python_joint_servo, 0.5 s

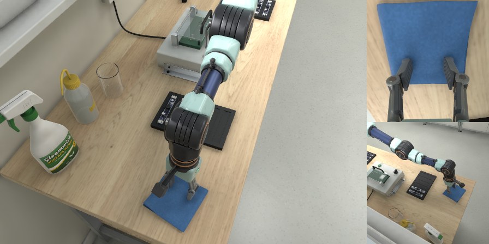R joints 27 60 31 -1 -82 10, 591 -302 18, 12 -9 -99, -60 -80 0, 50. Torso joints 288. Base. Camera 875 -313 703, -59 4 -81, 9 100 -1
arm.servo_j([0.463, 1.043, 0.535, -0.025, -1.427, 0.179])
arm.gripper.move(0.050)
torso.move(0.288)
base.move(0.000, 0.000, 0.000)

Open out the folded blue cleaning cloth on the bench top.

arm.servo_j([0.441, 1.041, 0.532, -0.051, -1.456, 0.357])
